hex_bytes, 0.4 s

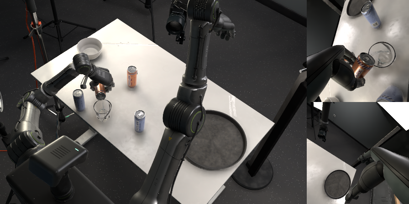R 236 839 904, 0 100 0, 67 0 74, 114, tips 18 -13 147, 25 124 148, 5 125 149, -15 125 145, -33 123 122. L -200 1409 1143, -24 95 22, -97 -22 -12, 42, tips 18 -25 148, 25 -83 149, 5 -87 149, -15 -84 145, -33 -83 130. Camera 1534, 4 80 60, 100 -5 0

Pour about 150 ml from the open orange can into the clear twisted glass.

8008008008008008000008008008008008008008008008008008008008008008007FB8077F47EE7707E3C27800800800800800800800800800800800800800800800
